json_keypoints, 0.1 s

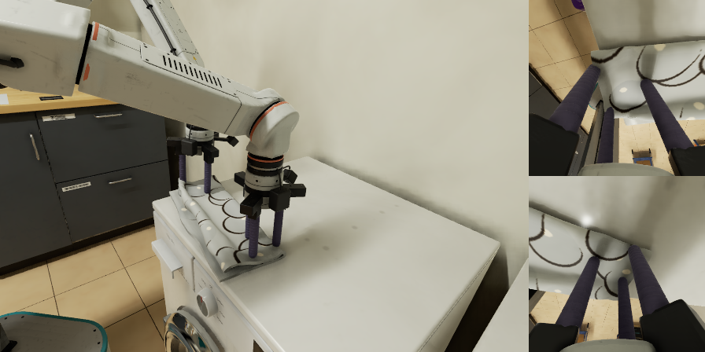R 745 37 32, 0 -5 -100, 97 26 -1, 51. L 557 258 32, -4 1 -100, 69 -73 -4, 70. Camera 777 -424 406, -6 90 -44, 99 10 6
{"right": {"points": [745.1, 43.0, 152.3, 710.5, 27.6, 32.9, 779.5, 46.2, 31.9]}, "left": {"points": [562.7, 257.3, 152.1, 588.4, 225.6, 30.6, 526.5, 290.9, 33.8]}}

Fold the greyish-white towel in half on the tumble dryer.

{"right": {"points": [745.3, 43.1, 151.9, 710.6, 27.6, 32.6, 779.7, 46.3, 31.5]}, "left": {"points": [560.9, 257.8, 151.9, 586.9, 224.3, 30.6, 524.8, 292.2, 33.5]}}
